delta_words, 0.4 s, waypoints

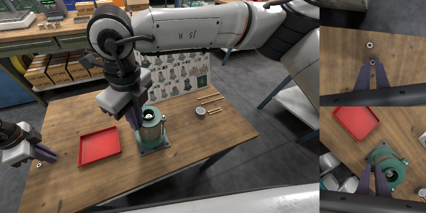R -73 330 204, -1 100 1, 51 0 86, 12. L -430 502 152, 0 100 0, -57 0 82, 12. Base. Head -7 50. Camera 516, 0 77 64, 100 0 0

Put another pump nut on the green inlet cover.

R right 3 near 1 tipright 1 open 11 L right 0 tipaway 0 close 3 B500500500
